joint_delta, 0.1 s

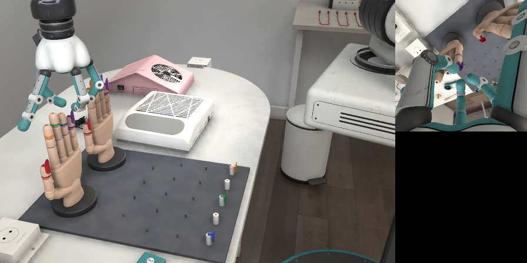R joints -37 45 70 0 65 -162, 587 401 232, 0 0 -100, -95 -33 0, 22, tips 0 -19 132, 112 -36 130, 11 15 133, -12 15 132, -111 -36 131. Torso joints 683. Camera -13 907 598, 44 -74 -50, -86 -51 -1

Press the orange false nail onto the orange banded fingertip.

R501457524500520499501t500500500i501500499m500500500r500500500l498499499
